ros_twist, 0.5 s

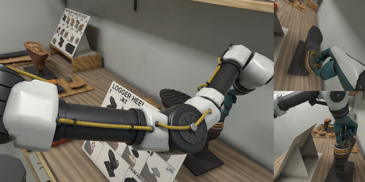R 473 -637 237, 0 0 -100, 95 30 0, 20, tips 15 29 124, 24 65 126, 6 64 125, -10 41 65, -21 39 59. Base. Camera -270 -427 658, 89 9 -44, 12 -99 4

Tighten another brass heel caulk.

twist: {linear: {x: 0.000, y: 0.001, z: 0.001}, angular: {x: 0.00, y: 0.00, z: 0.19}}
gripper: {position: 0.020}
thumb: {thumb_x: 0.002, thumb_y: -0.002, thumb_z: 0.000}
index: {index_x: 0.000, index_y: 0.000, index_z: 0.000}
middle: {middle_x: 0.000, middle_y: 0.000, middle_z: 0.000}
ring: {ring_x: 0.000, ring_y: 0.000, ring_z: 0.000}
little: {little_x: 0.000, little_y: 0.000, little_z: 0.000}
cmd_vel: {linear: {x: 0.000, y: 0.000}, angular: {z: 0.000}}
